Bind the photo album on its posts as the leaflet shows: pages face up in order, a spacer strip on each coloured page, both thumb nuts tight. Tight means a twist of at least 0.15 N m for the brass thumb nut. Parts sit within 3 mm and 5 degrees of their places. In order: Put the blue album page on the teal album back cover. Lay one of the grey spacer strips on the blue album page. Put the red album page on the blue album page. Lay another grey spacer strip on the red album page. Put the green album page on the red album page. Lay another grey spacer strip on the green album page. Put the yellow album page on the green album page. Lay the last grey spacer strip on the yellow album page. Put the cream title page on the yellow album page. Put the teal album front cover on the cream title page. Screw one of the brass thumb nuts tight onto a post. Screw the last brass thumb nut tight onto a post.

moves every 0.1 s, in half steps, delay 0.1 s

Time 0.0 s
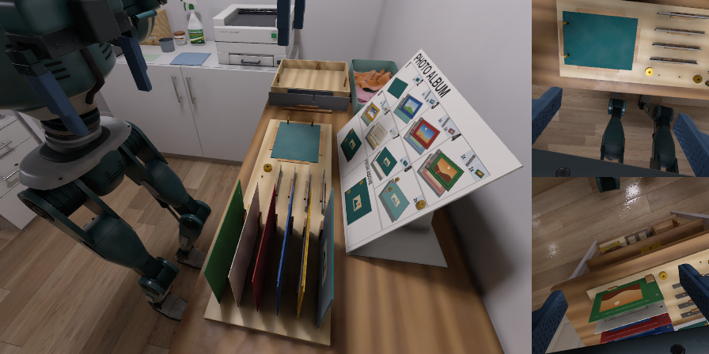C545 R448543326500600500534499594110e421520264 L514538388500600499466499406110e482505453

hold
B505499504
B518496513
B534493524
B546491533
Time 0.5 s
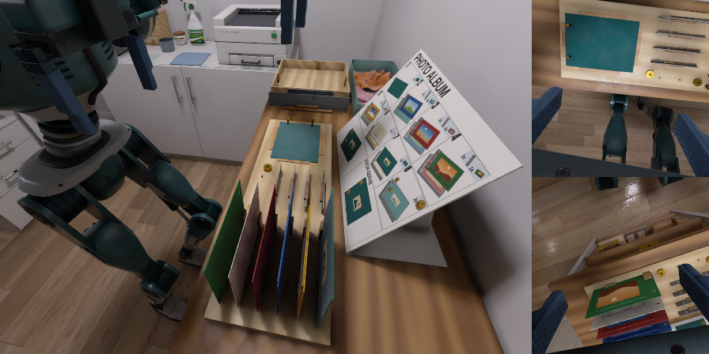C545 R453542325501600500531500595110e425520263 L516537390500600499468499405110e483505453

B549490536
B544491532
B532494523
B515497511
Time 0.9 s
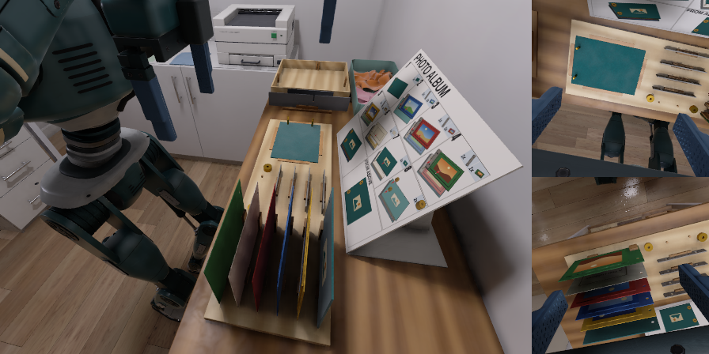C545 R476543322500600501522499598110e453520258 L534538392500600499477499403110e493505453

hold
hold
hold
hold
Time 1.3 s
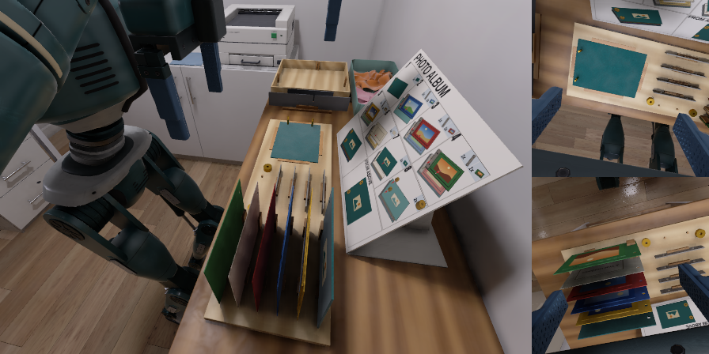C545 R478542323500600500521500598110e459520257 L534537393500600499478499402110e495505453

hold
hold
hold
hold
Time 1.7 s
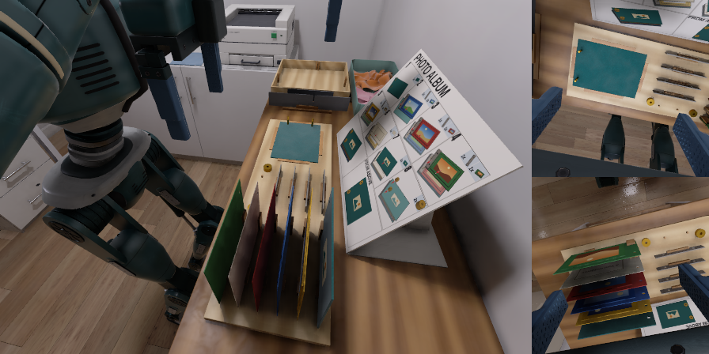C545 R478543323500600500521499598110e459520257 L534538393500600499478499402110e495505453

hold
R500508500e500508500 L500508500e500508500
R500524500e500524500 L500524500e500524500
R500540500e500540500 L500542500e500540500
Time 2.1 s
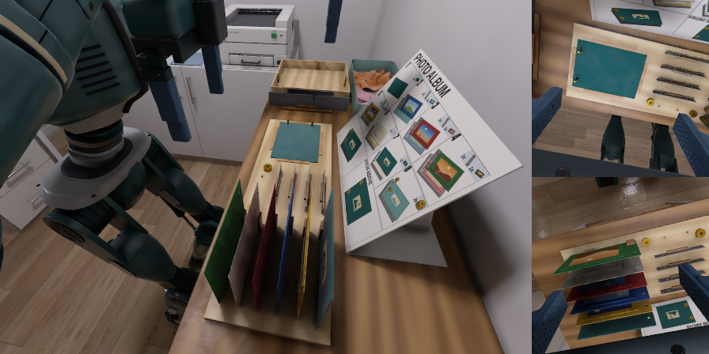C545 R478544322500600500521499598110e459520257 L535539393500600499478499402110e495506453

R500550500e500548500 L500552500e500548502
R500556500e498552498 L500554500e500550502
R500550500e500548498 L500550500e500548502
R500544500e500544500 L500544500e500544500
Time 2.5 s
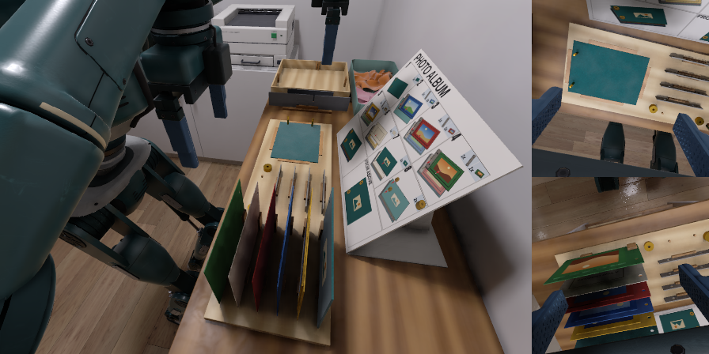C545 R478555322500600500521500598110e459530257 L535550393500600499478499402110e495515454

R500534500e502538502 L500534500e500540498
R500518500e502524502 L500518500e498526498
R500504500
hold
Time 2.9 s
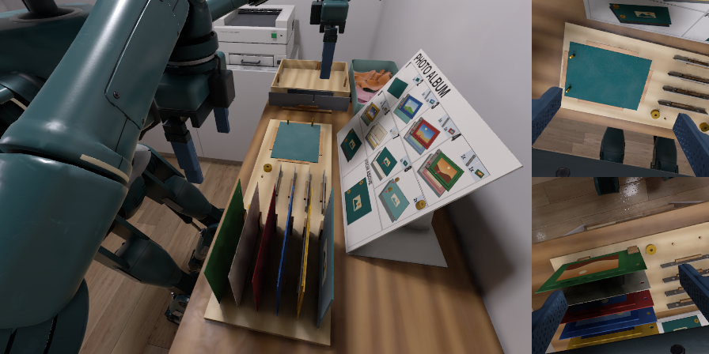C545 R478561322500600501521499598110e459538257 L535556393500600499478499402110e495523453

hold
hold
R503502496504502503500 L494514509500500500494e492496515
R504504490507506505492e482498483 L488530522500500500478e485498530
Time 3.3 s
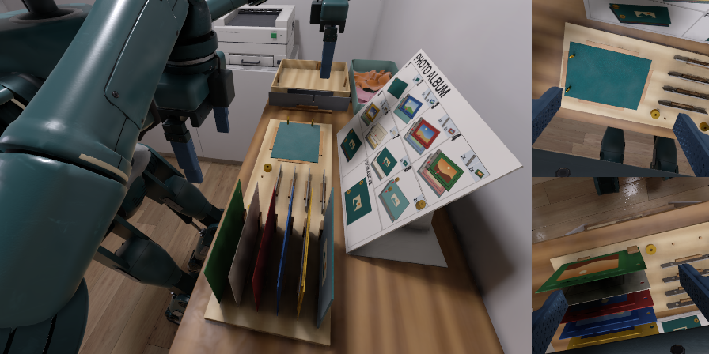C545 R478561322500600501521499598110e459538257 L535556393500600499478499402110e495523453

R507506483515514510500e467496468 L480550539e478514549
R508508477524520516485e452498458 L472570550500500500474
R512510463533526521500e435506447 L468580560
R515508454539532524488e430520446 L470578564500500500476
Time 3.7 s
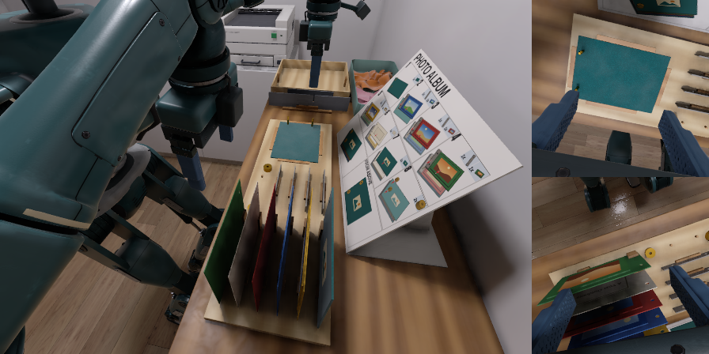C545 R480562318492599515532489594092e453538251 L530568402500600499478499402075e490526463

R518510448542536527500e433536453 L472576564
R520514449542538529487e437538462 L476574561500500500487
R523514447544538529500 L482558548
R523512447544538529487 L487540532
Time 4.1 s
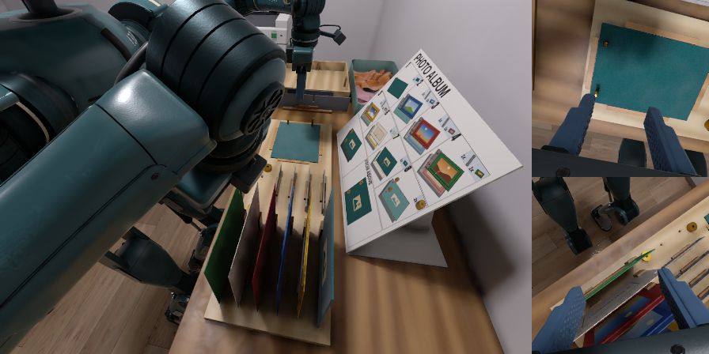C545 R484565308481586547559472575070e438543241 L524584415500600499478499402050e482534476

R525510445544538529500 L494518515
R525510447544538529488 L497506506
R526508449544538529500
R526506449544536527487 L500500500
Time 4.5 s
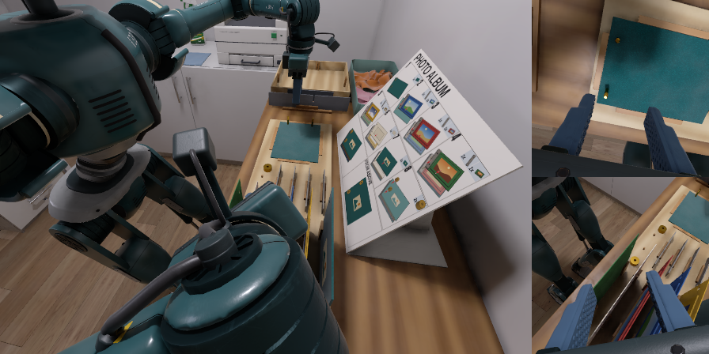C545 R489566296483561577583467544049e428550237 L523587418500600499478499402050e479537480

R529506448544536527500
R531508446544538529487
R530510440544538531500
R528512438542536529487
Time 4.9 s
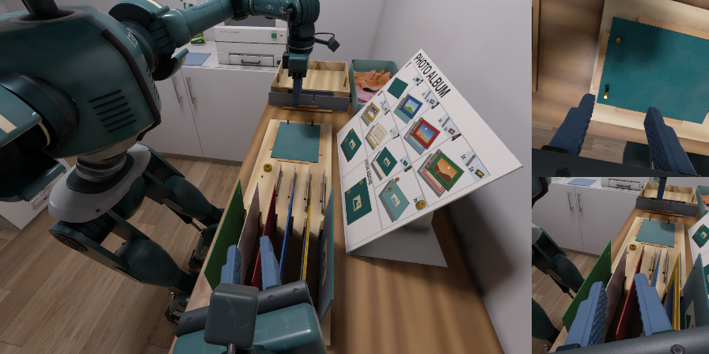C545 R495568285497530595597477510027e422555236 L523587418500600499478499402050e479537480

R527522442540534527500
R526536451537532524500
R520562475526522516500
R511582498513512508500
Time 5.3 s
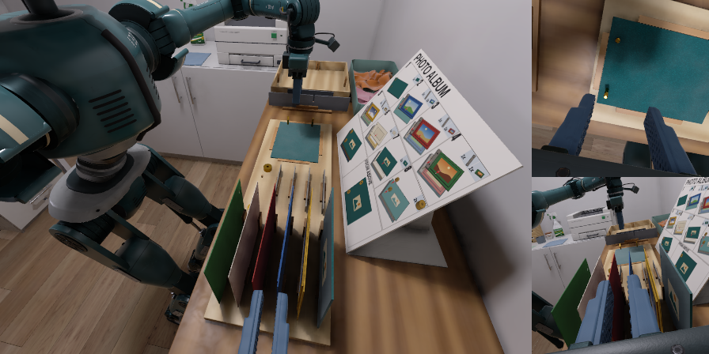C545 R500574273518503598598497482016e418560236 L523587418500600499478499402050e479537480

R505574509e509522507
R501550506e509510506
R499522504
R500508502
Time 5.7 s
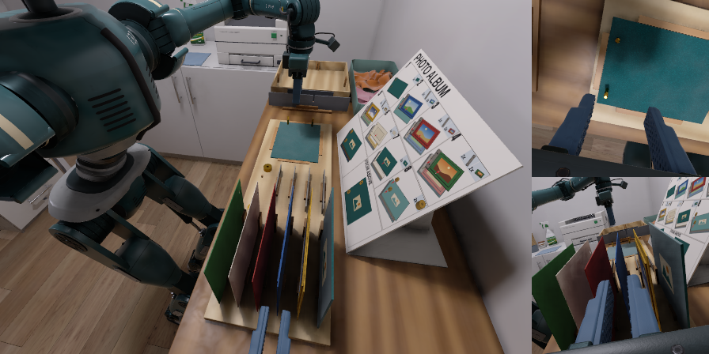C545 R501587274521500598598500479016e419565237 L523587418500600499478499402050e479537480

R500500502500500500500
hold
R500502500
R501510504
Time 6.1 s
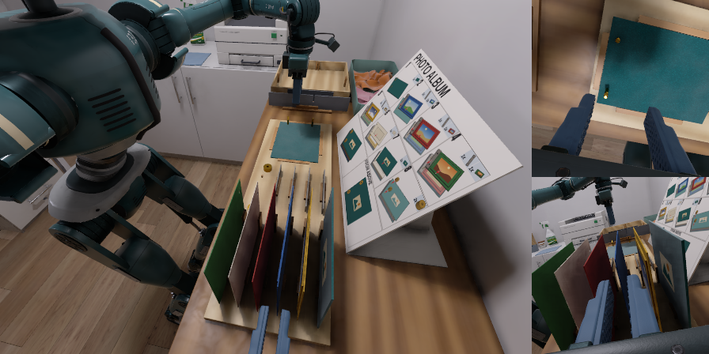C545 R501587275521500598598500479016e419565237 L523587418500600499478499402050e479537480

R504518513
R504530525
R503538535
R504538537
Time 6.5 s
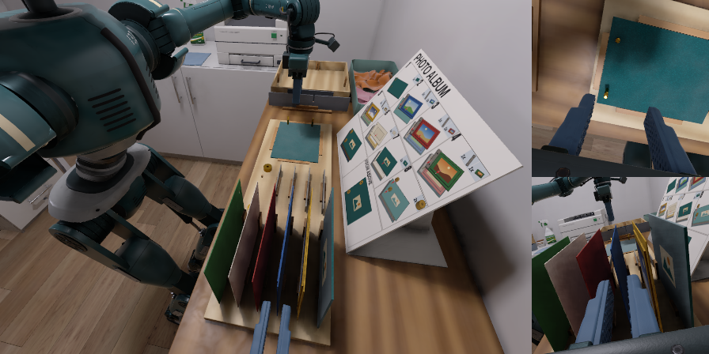C545 R502592278521500598598500479016e420567238 L523587418500600499478499402050e479537480

R505530535
R505524531
R504516523
R502508511
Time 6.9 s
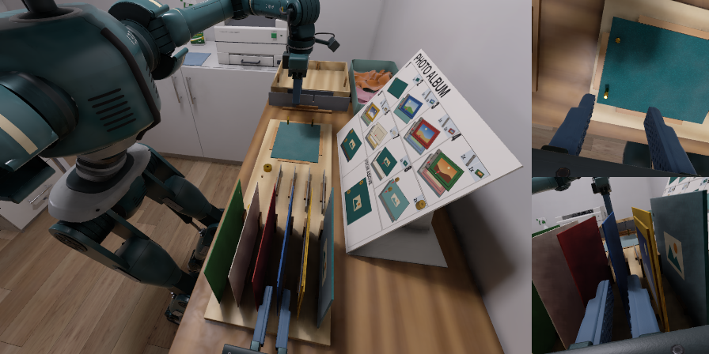C545 R503598285521500598598500479016e421570239 L523587418500600499478499402050e479537480

hold
R500500500
R500500500500500500484
hold
hold
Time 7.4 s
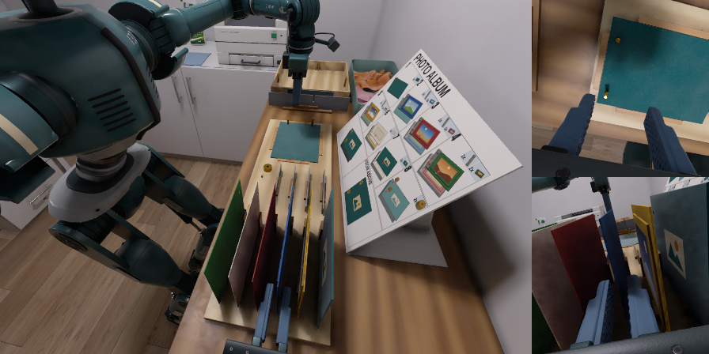C545 R503599286521500598598500479010e422571239 L523587418500600499478499402050e479537480

hold
hold
hold
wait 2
R502484500
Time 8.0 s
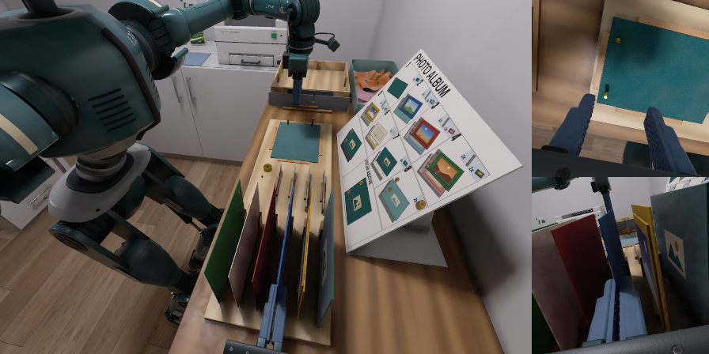C545 R503599286521500598598500479002e422571239 L523587418500600499478499402050e479537480

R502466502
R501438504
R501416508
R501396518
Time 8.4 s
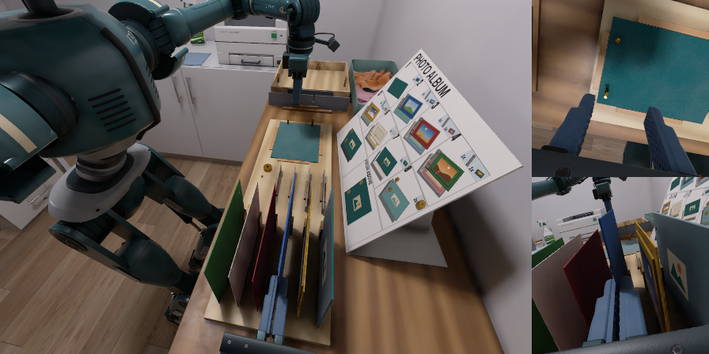C545 R503590287521501598598500479002e420568238 L523587418500600499478499402050e479537480

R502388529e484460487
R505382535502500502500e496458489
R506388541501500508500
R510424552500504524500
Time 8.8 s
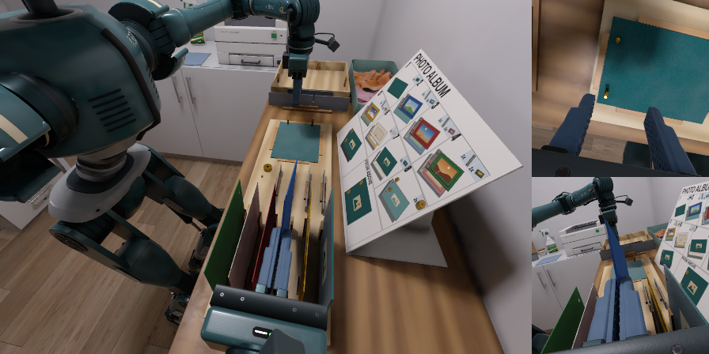C545 R504566293521501598598501479002e417560236 L523587418500600499478499402050e479537480

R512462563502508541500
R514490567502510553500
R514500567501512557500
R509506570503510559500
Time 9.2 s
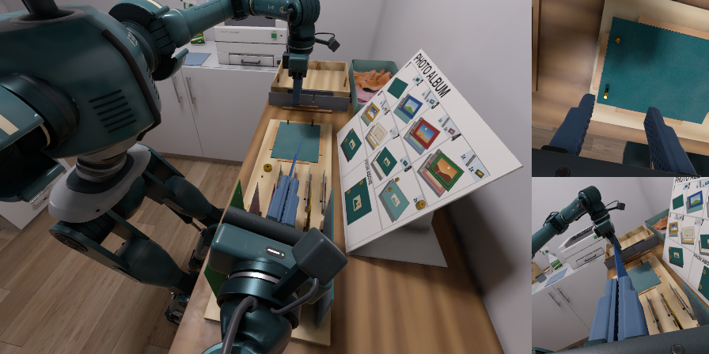C545 R507558306525508596592530473001e419556235 L523587418500600499478499402050e479537480

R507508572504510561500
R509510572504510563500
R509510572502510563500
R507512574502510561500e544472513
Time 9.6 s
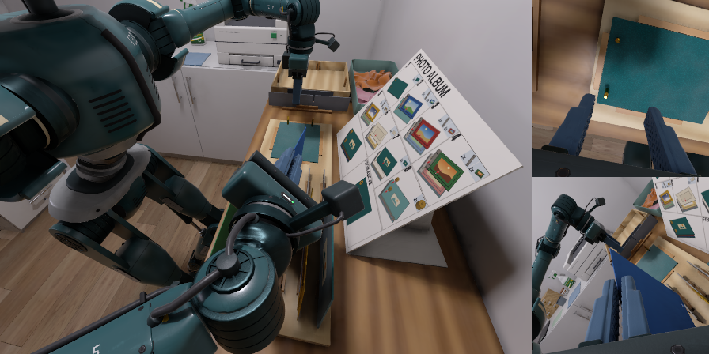C545 R509560321528518594569565468006e425553236 L523587418500600499478499402050e479537480

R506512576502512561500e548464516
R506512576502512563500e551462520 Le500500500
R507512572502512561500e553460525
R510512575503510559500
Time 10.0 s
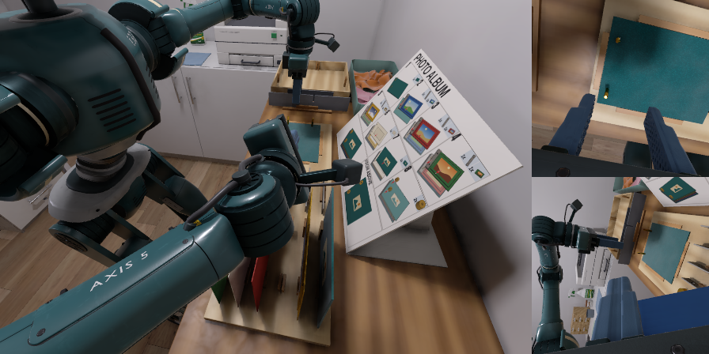C545 R510562337525529593532588464000e435546240 L523587418500600499478499402050e479537480

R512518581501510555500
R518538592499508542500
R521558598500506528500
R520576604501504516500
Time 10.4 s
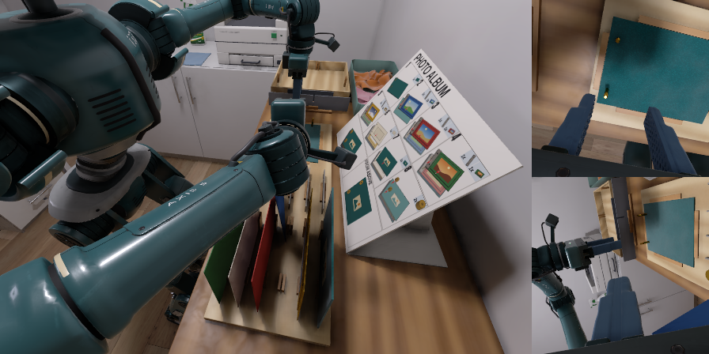C545 R513568355519536591498593464000e449539248 L523587418500600499478499402050e479537480

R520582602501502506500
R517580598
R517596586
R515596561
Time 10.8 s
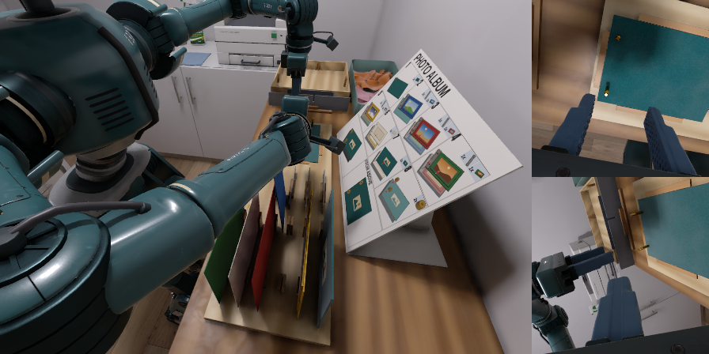C545 R517578376518540590491592462000e465540263 L522587419501600499478499402050e479537480

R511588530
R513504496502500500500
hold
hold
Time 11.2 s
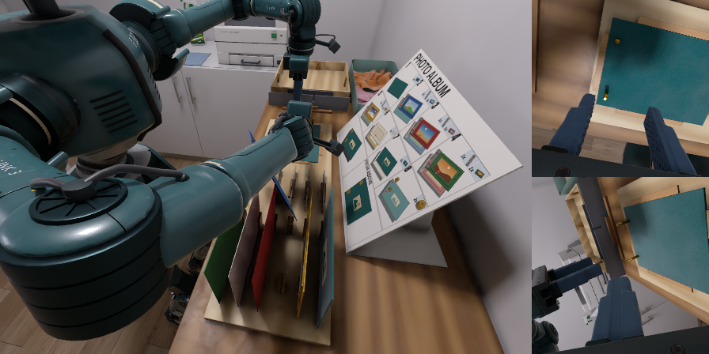C545 R520581380518543588486590459000e469538271 L524588418500600499478499402050e479537480

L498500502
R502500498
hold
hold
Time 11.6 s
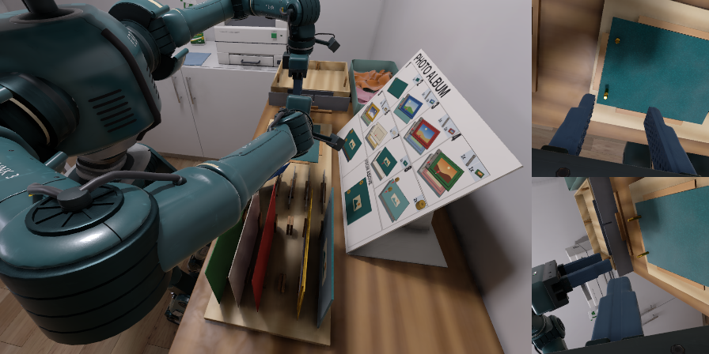C545 R519581381518540590488591461000e469540270 L523587418500600499478499402050e479537480

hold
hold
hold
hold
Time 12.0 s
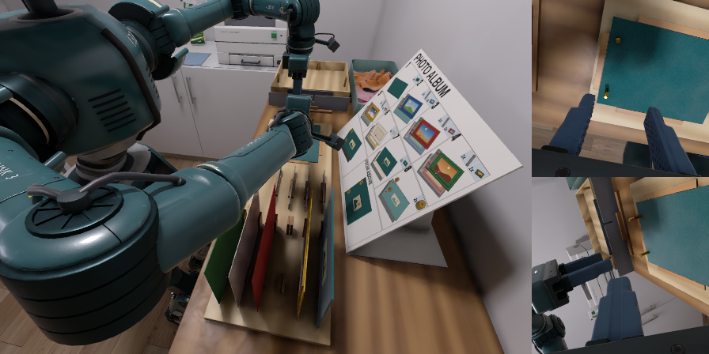C545 R519581381518540590489592461000e469540270 L523587418500600499478499402050e479537480

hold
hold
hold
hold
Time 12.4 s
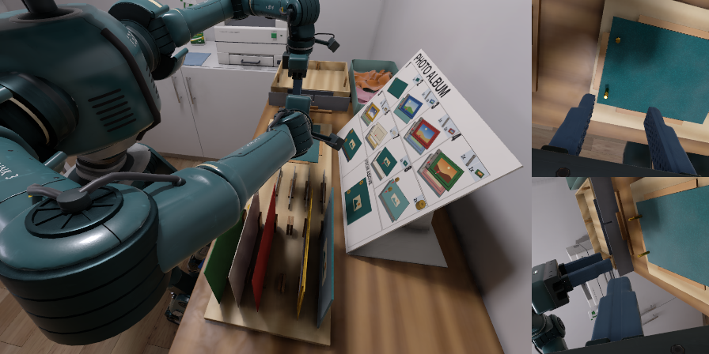C545 R519581381518540590489592461000e469540270 L523587418500600499478499402050e479537480

hold
R498486498500500500514
R495472491498500500524
R495458481492500501500
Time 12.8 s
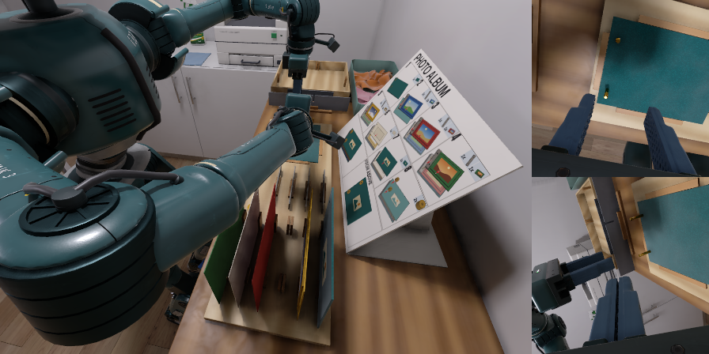C545 R519579381518540590489592461005e469539270 L523587418500600499478499402050e479537480

R494458471483498503523
R496470463469498505500
R493488452456498507515
R493494444450498508500
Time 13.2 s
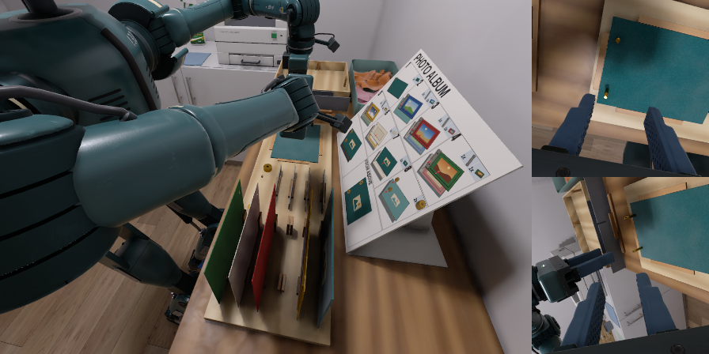C545 R517572374516555582487584447037e466525270 L523587418500600499478499402050e479537480

R492496438446500510510
R494496436446500510500
R494494438446498510510
R496492437446498512500
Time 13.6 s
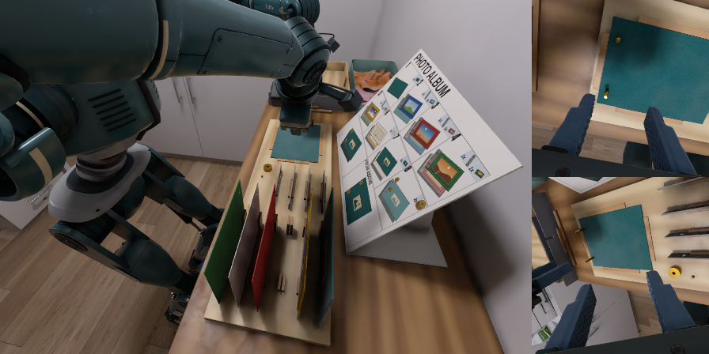C545 R516571361511582556482557420055e460504278 L523587418500600499478499402050e479537480

R496490437446498510508
R497490445452498509500
R497492455460500508500
R497494467471500506500
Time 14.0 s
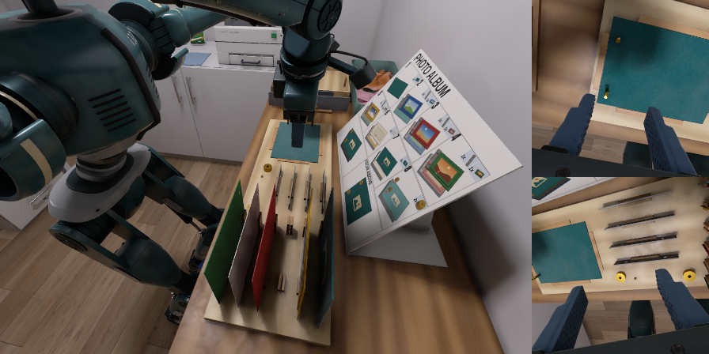C545 R515569348505597523480523405068e457494288 L523587418500600499478499402050e479537480

R497496481481498503500
R499498492
R500502498498500500505
R500502500
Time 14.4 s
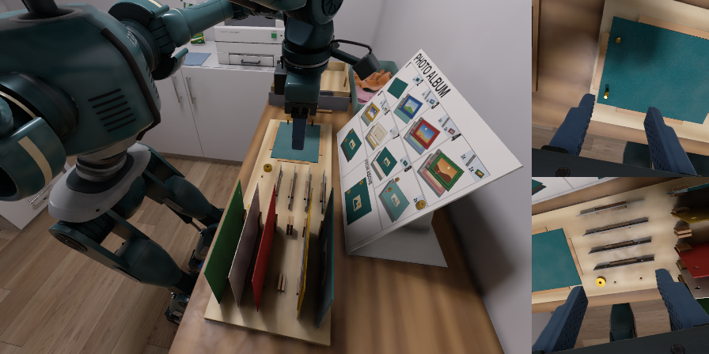C545 R514568344503599511481512403068e456492293 L523587418500600499478499402050e479537480

hold
R500500500500500500497
hold
hold
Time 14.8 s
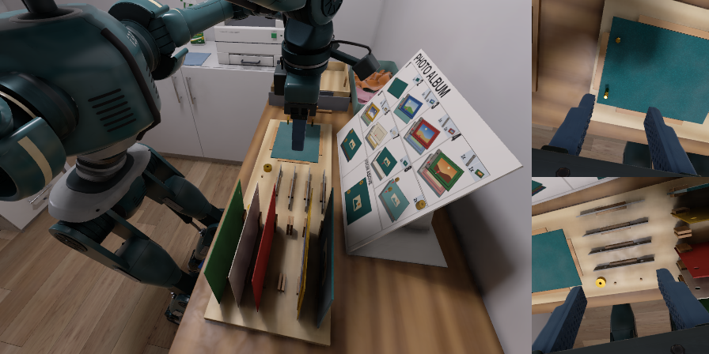C545 R514568344503599511480512403070e456492293 L523587418500600499478499402050e479537480

hold
R488502502
R473506506498500498509
R448510510495500491500
R425512514492500489513
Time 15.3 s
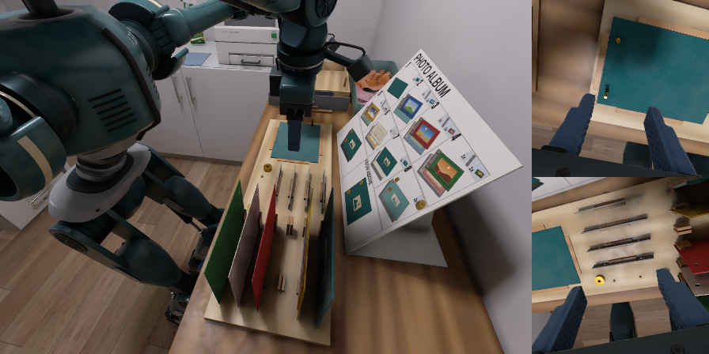C545 R512569345503599511480511403073e455491293 L523587418500600499478499402050e479537480

R406512518492502489500e449458500
R400514517492502489507e454464497
R402516515492502487500e460474494
R406516516492500487508e470482497
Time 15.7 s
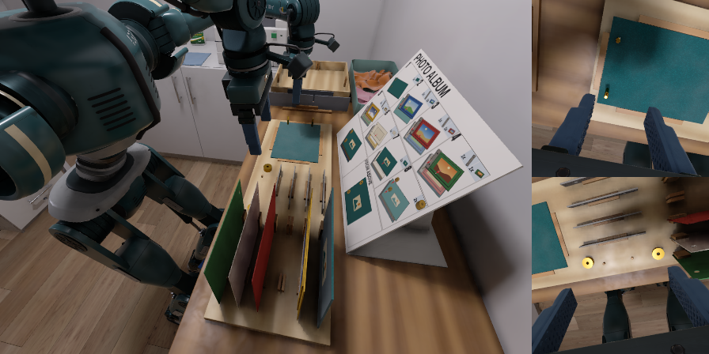C545 R494571348512599505480507402094e445482293 L523587418500600499478499402050e479537480

R406514518492500489500e473484504
R406510518492502489506e476484512
R406510516492502489500e479486519
R415510515492502489500e491492519
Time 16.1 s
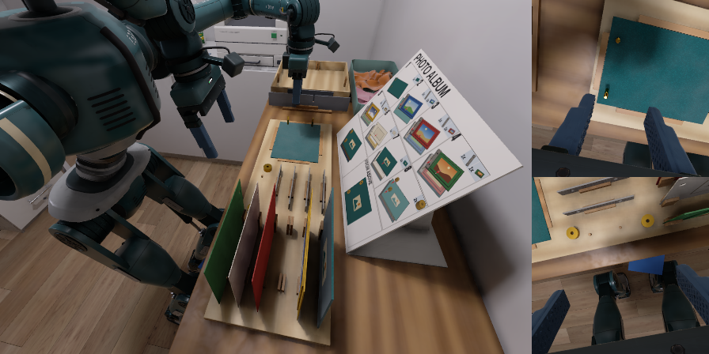C545 R474574351522598499480503402108e438478294 L523587418500600499478499402050e479537480

R438508510493500493500e506502513
R460504508496500497500e515506504
R481502503e512506500
R496502501500500500500e506504499
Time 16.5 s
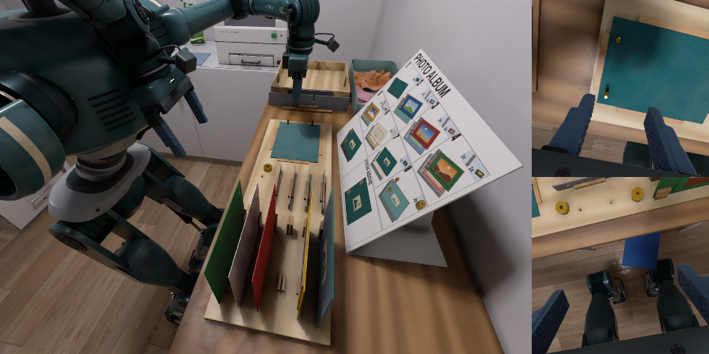C545 R460576354528596494480500402108e438477297 L523587418500600499478499402050e479537480

L500500500
hold
R500500500 L498500500
L488500502498496502500
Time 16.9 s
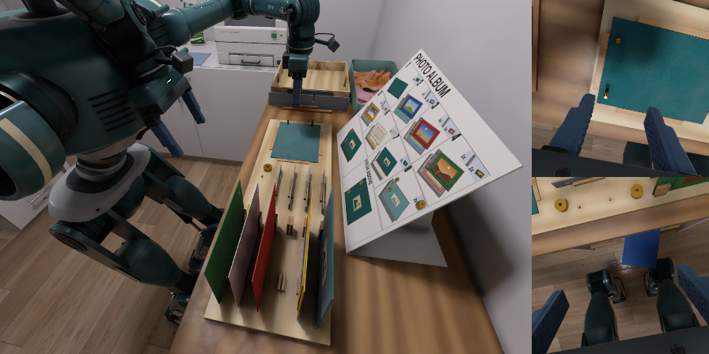C545 R459576354529596494480500402108e438478297 L523587418500600499478499402050e479537480

L471500506493490505500
L444504511485482508500
L421508516478476511500
L406510520474472512500
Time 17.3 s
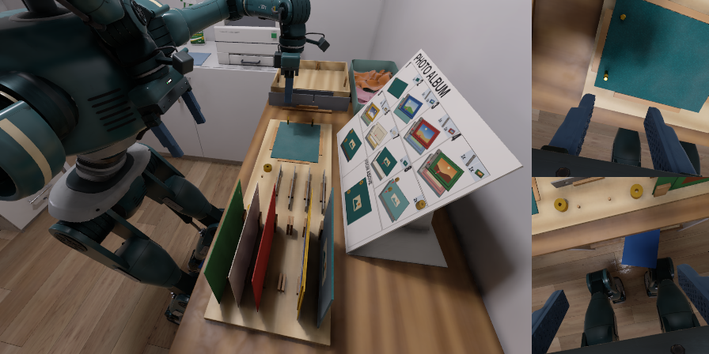C545 R459576354528596494480500402108e438478297 L515588420497600491488491401050e474538484

L400508521472468514500
L397510522471466516500
L399512523471468516500
L400520521473466516500
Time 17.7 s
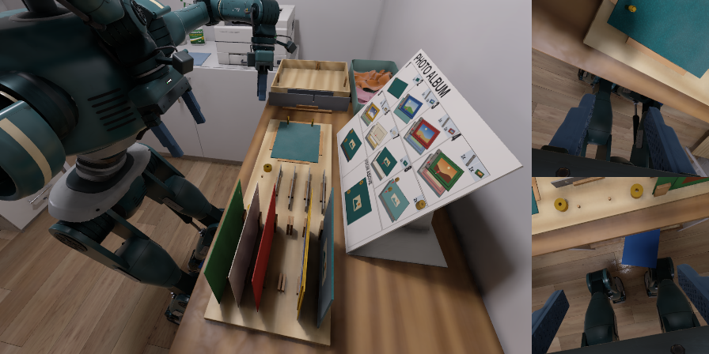C545 R459576354528596494480500402108e438478297 L494590425492595470512471405050e452544496

L404530517475464518500e354532515
L421552510480462521500e382526502
L441572501486462522500
L456588495490464523500
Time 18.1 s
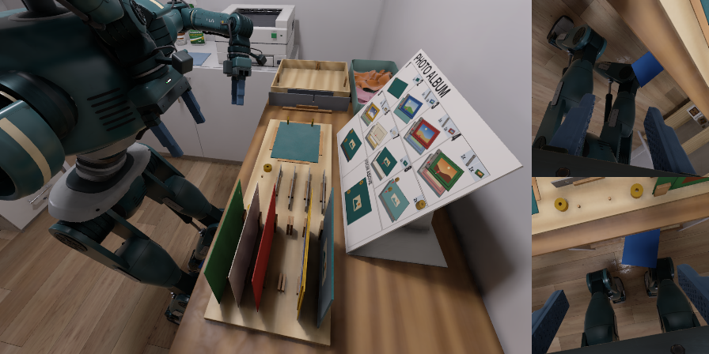C545 R459576354528596494480500402108e438478297 L475599428490587452541460418050e423551500

L463596492493464521500
L463598492495464521500e486490498
L465594492496466524500e504498501
L470594485494466525500e538494504
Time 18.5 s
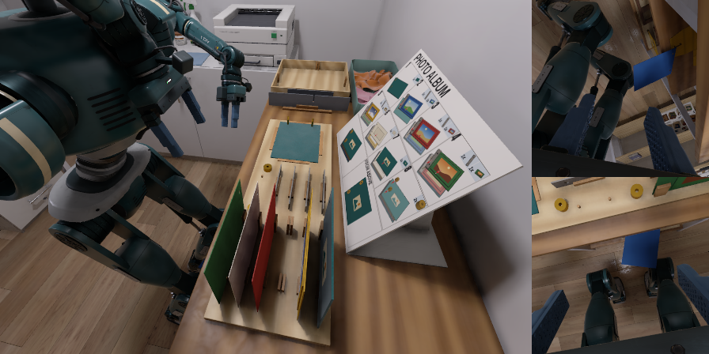C545 R459576354528596494480500402108e438478297 L467619426490583445567465435050e416549499

L478594474492464527500e580484507
L486592463491464529500e617492502
L493590456489464531500e635512491
L499588453486464534500e631532476
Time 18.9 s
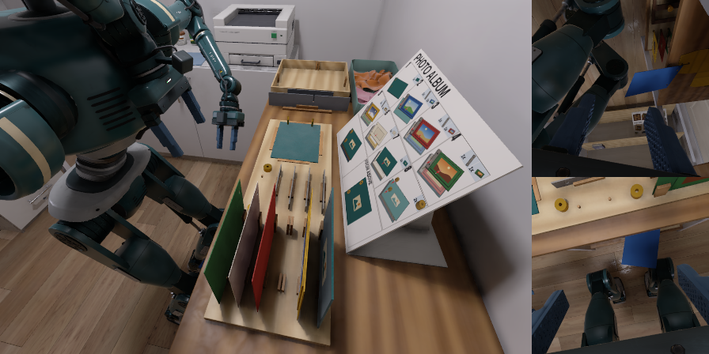C545 R459576354529596494480500402108e438478297 L462639420488577437587478457050e432547500

L503584456486464534500e608554469
L505578456489466531500e576568467
L503570458490470527500
L503550468491478519500
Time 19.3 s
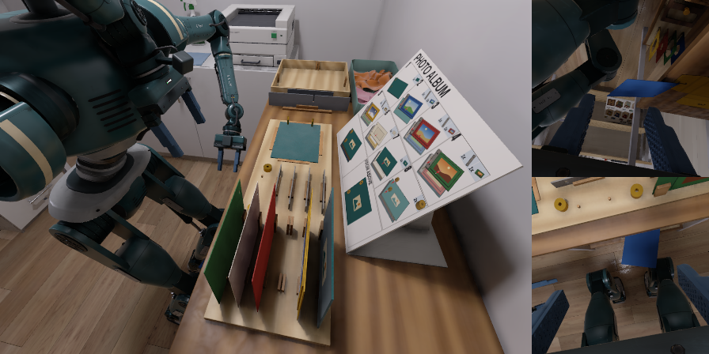C545 R459576354528596494480500402108e438478297 L462657410488568428598498482050e455557494

L503530480494486511500
L502512490
hold
hold
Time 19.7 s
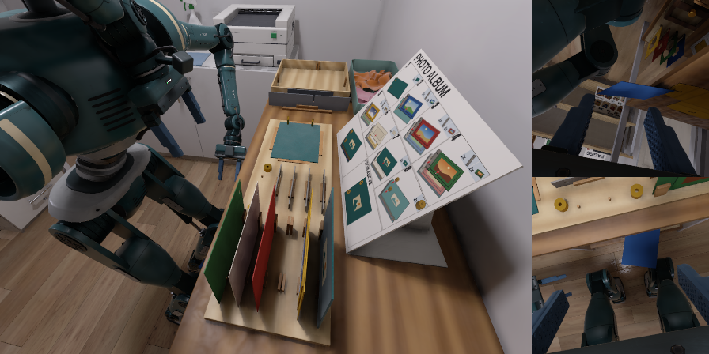C545 R459576354528596494480500402108e438478297 L462663407489564424599505490050e458566491

hold
hold
hold
L500500502
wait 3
L502506490499496504500
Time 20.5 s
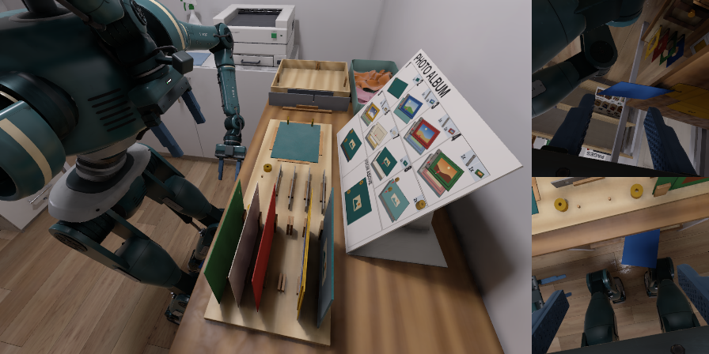C545 R459576354528596494480500402108e438478297 L462663407489564424599505490050e458566491

L506512475498492510500
L509522455497486518500
L514530437496480524500
L516534428496476528500
